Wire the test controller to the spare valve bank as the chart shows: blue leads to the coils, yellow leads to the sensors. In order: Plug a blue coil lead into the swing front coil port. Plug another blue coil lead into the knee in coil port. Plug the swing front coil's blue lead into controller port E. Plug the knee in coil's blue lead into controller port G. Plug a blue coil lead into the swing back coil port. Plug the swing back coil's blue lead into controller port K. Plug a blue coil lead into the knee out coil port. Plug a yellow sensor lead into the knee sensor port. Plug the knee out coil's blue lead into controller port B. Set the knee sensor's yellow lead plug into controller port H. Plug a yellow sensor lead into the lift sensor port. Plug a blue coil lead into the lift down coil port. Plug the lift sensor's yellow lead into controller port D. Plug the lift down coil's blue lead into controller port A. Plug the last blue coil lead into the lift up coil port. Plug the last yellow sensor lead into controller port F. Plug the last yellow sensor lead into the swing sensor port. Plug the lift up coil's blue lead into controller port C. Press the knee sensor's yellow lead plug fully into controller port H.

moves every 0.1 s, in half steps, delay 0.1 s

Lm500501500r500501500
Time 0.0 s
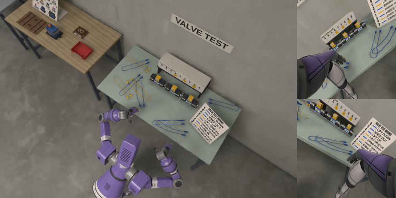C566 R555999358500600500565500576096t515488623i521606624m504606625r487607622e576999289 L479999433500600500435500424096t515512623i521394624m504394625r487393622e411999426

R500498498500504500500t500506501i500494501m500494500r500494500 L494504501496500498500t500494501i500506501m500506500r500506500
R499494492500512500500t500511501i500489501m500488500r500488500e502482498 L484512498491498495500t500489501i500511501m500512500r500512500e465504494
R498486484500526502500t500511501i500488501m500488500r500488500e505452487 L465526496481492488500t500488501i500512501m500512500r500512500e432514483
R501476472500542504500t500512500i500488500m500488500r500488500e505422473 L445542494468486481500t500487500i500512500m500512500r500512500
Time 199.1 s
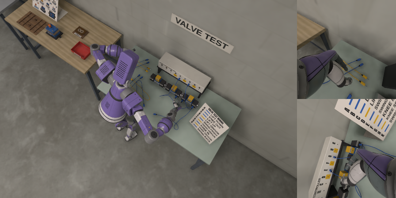C566 R579986468487508599578562505014t515527624i515567625m506544574r490540566e519942366 L483999592557578476521458412013t515473624i515433625m507457574r490460566e385951579

R528450535562550594500
R531462525560550596500
R534474519563552602500
R533490507559552602500
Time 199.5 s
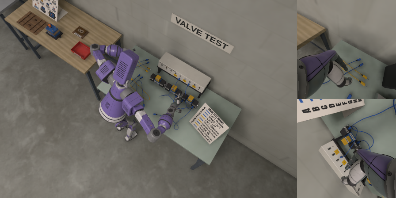C566 R587975475532470590526594522014t515527624i515567625m506544574r490540566e524940369 L483999592557578476521458412013t515473624i515433625m507457574r490460566e385951579

R530502501558554609500
R523518494556558611500
R515530490554560611500
R505536487550560609500
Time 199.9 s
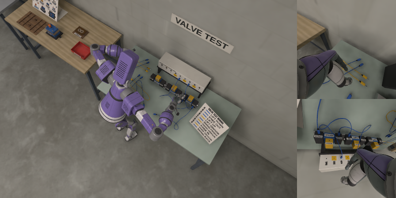C566 R595977473583487555472575560014t515527624i515567625m506544574r490540566e528939371 L483999592557578476521458412013t515473624i515433625m507457574r490460566e385951579

R491542489548562612500
R473544493543560606500
R459542496539560604500
R448538499533558601500
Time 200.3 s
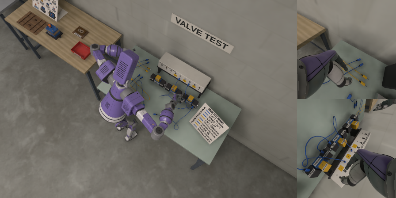C566 R592988470587546519468522592014t515527624i515567625m506544574r490540566e531939373 L483999592557578476521458412013t515473624i515433625m506457574r490460566e385951579

R436532505529556600500
R428526508526552596500
R423516510522550592500
R425506512515544583500
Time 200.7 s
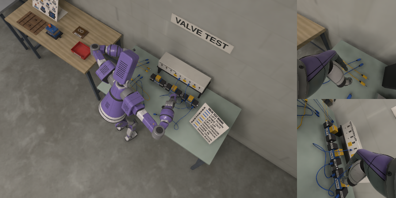C566 R577996470541591507504491600014t515527624i515567625m506544574r490540566e532939374 L483999592557578476521458412013t515473624i515433625m506457574r490460566e385951579

R425498514510540577500
R427494514506536574500
R435490513503532566500
R443486512502528558500
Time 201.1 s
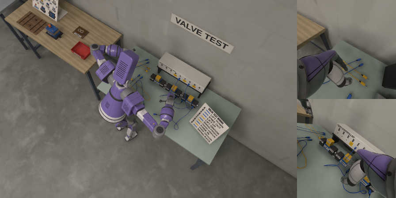C566 R559996472489599508536497593014t515527624i515567625m506544574r490540566e533939375 L483999592557578476521458412013t515473624i515433625m506457574r490460566e385951579

R449484509499524550500
R456486507498518540500
R464488506499514532500
R476490505499510524500
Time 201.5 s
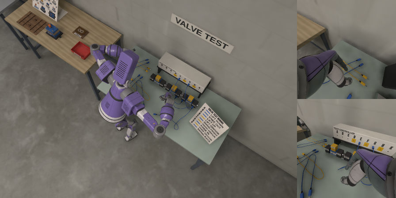C566 R547992474458590512550512586014t515527624i515567625m506544574r490540566e534939376 L483999592557578476521458412013t515473624i515433625m507457574r490460566e385951579

R486492501498506516500
R494496503
R498498500500500502500
hold
